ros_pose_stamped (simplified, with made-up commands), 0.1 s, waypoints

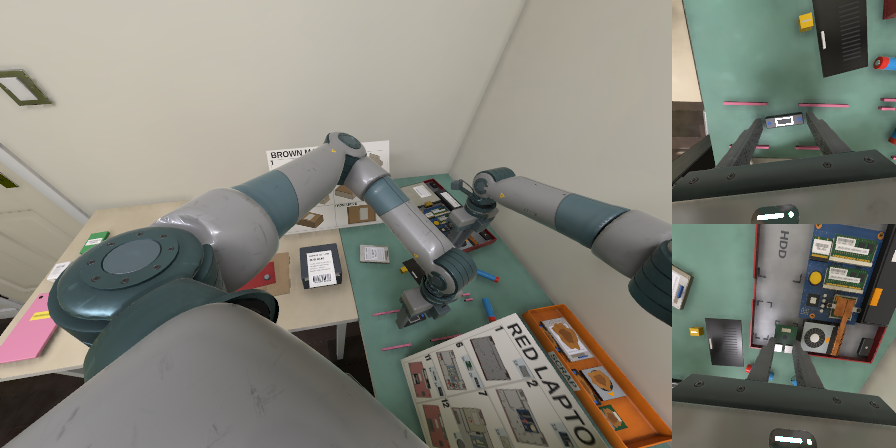R 702 38 50, -1 0 -100, 86 -50 0, 32. L 420 23 20, 0 0 -100, 86 -51 0, 82. Base. Head 40 49. Camera 117 51 661, 50 43 -75, 64 -76 0
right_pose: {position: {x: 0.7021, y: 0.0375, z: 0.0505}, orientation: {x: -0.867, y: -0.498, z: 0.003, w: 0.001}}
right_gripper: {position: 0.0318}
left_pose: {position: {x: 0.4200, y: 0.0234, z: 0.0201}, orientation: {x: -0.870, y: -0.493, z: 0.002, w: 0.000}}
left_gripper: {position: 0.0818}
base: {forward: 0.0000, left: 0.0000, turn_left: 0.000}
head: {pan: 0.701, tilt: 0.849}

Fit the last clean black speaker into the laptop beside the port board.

right_pose: {position: {x: 0.7012, y: 0.0371, z: 0.0508}, orientation: {x: -0.867, y: -0.498, z: -0.003, w: -0.003}}
right_gripper: {position: 0.0003}
left_pose: {position: {x: 0.4204, y: 0.0230, z: 0.0179}, orientation: {x: -0.868, y: -0.497, z: 0.002, w: -0.001}}
base: {forward: -0.0003, left: -0.0001, turn_left: 0.000}
head: {pan: 0.696, tilt: 0.848}
